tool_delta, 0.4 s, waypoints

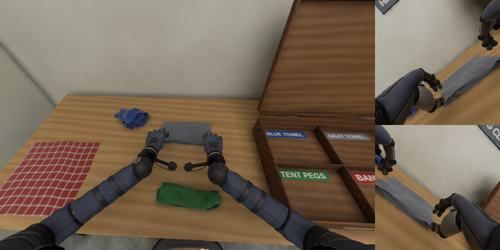R 90 602 396, 2 84 54, -1 -54 84, 20, tips 15 29 124, 24 64 125, 6 64 125, -10 40 66, -21 39 59. L -108 602 413, 9 84 54, -16 55 -82, 20, tips 15 -29 125, 23 -64 126, 6 -65 125, -10 -41 66, -22 -39 59. Base. Head 0 50. Camera 670, 0 77 64, 100 0 0

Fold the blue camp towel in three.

R500503490500500500501t500500500i500500500m500500500r500500500l500500500 L500497490500500500501t500500500i500501500m500500500r500500500l500500500 B500500500 E500501
